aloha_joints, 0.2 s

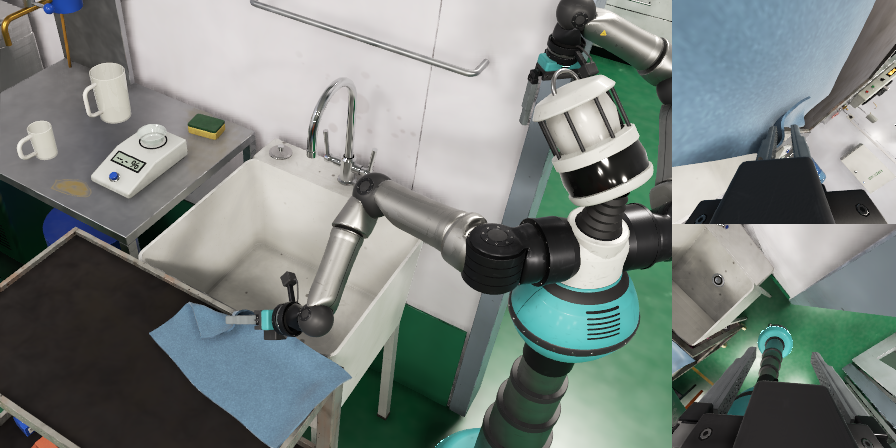R joints 123 26 -77 90 -58 115 -106, 334 -61 1287, 0 0 -100, 0 -100 0, 80. L joints 83 23 131 112 -8 -78 20, 244 606 909, 57 62 -54, -33 77 54, 19. Torso joints 292. Camera -708 677 2072, 70 -21 -68, -24 -97 4
[1.446, 0.395, 2.287, 1.948, -0.136, -1.359, 0.347, 0.24, 2.141, 0.456, -1.341, 1.564, -1.010, 2.010, -1.842, 1.00, 0.292]

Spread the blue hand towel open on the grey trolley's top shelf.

[1.446, 0.394, 2.287, 1.948, -0.136, -1.360, 0.347, 0.00, 2.141, 0.455, -1.341, 1.564, -1.010, 2.010, -1.842, 1.00, 0.292]
